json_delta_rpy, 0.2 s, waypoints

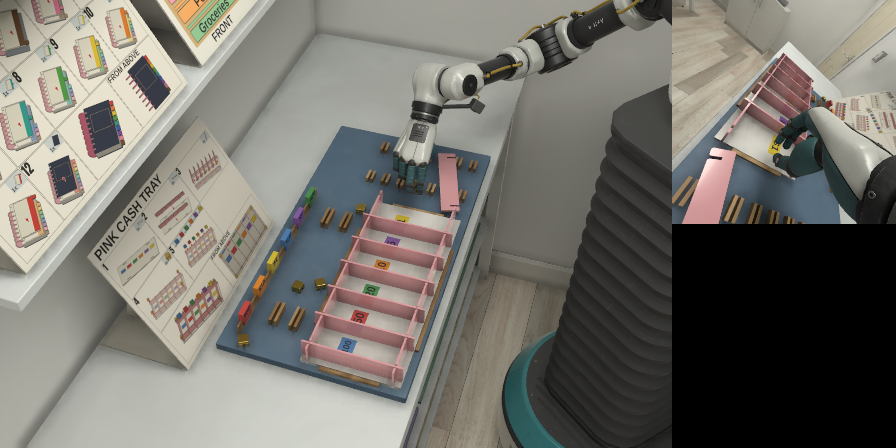R 440 -338 104, 8 6 -99, 78 62 10, 13, tips 15 33 125, 23 61 125, 6 61 125, -10 40 66, -22 39 60. Base. Camera 1227 704 1261, -35 -62 -70, -86 51 -2

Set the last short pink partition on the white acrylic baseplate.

{"arm": {"position": {"x": -1.1, "y": 0.0, "z": 0.5}, "rotation": {"roll": 0.0, "pitch": -0.1, "yaw": 0.0}, "thumb": {"thumb_x": 0.0, "thumb_y": -0.1, "thumb_z": 0.0}, "index": {"index_x": 0.0, "index_y": -0.7, "index_z": 0.7}, "middle": {"middle_x": 0.0, "middle_y": 0.3, "middle_z": 0.6}, "ring": {"ring_x": 0.0, "ring_y": 0.1, "ring_z": 0.0}, "little": {"little_x": 0.2, "little_y": 0.0, "little_z": 0.1}}, "base": {"forward": -1.7, "left": 0.0, "turn_left": -2.1}}
